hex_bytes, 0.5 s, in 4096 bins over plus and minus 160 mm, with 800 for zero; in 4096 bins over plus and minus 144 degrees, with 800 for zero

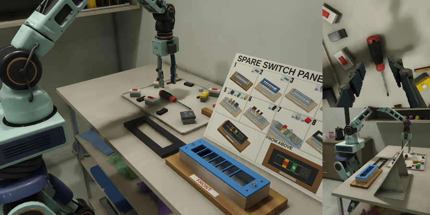R 1 451 1188, 0 100 0, 79 0 61, 52. Base. Camera 545, -2 44 90, 100 6 0

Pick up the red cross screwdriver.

92C7FD8908008008009F8800800800
